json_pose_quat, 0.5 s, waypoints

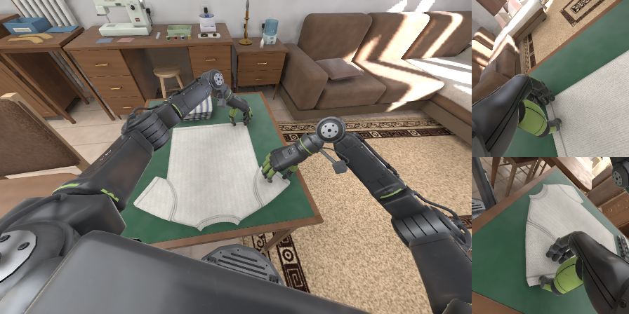R 404 -40 768, 0 0 -100, -40 92 0, 37, tips 15 21 124, 21 73 125, 4 73 125, -12 74 122, -27 76 109. L 649 152 768, 1 0 -100, -42 91 -1, 35, tips 15 -22 124, 21 -72 126, 4 -72 125, -12 -73 122, -28 -75 109. Base. Head 14 52. Camera 96 41 1244, 60 14 -79, 24 -97 2
{"right": {"position": [0.404, -0.040, 0.768], "rotation": [0.002, 0.206, -0.979, -0.001], "gripper": 0.037, "thumb": [0.015, 0.021, 0.124], "index": [0.021, 0.073, 0.125], "middle": [0.004, 0.073, 0.125], "ring": [-0.012, 0.074, 0.122], "little": [-0.027, 0.076, 0.109]}, "left": {"position": [0.649, 0.152, 0.768], "rotation": [0.003, -0.217, 0.976, -0.003], "gripper": 0.035, "thumb": [0.015, -0.022, 0.124], "index": [0.021, -0.072, 0.126], "middle": [0.004, -0.072, 0.125], "ring": [-0.012, -0.073, 0.122], "little": [-0.028, -0.075, 0.109]}, "base": [0.000, 0.000, 0.000], "head": [0.245, 0.907]}

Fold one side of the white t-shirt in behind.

{"right": {"position": [0.404, -0.039, 0.764], "gripper": 0.036, "thumb": [0.015, 0.022, 0.124], "index": [0.021, 0.071, 0.125], "middle": [0.004, 0.071, 0.125], "ring": [-0.012, 0.071, 0.122], "little": [-0.027, 0.073, 0.109]}, "left": {"position": [0.649, 0.152, 0.762], "gripper": 0.033, "thumb": [0.015, -0.025, 0.124], "index": [0.021, -0.069, 0.125], "middle": [0.004, -0.069, 0.125], "ring": [-0.012, -0.070, 0.122], "little": [-0.028, -0.072, 0.109]}}
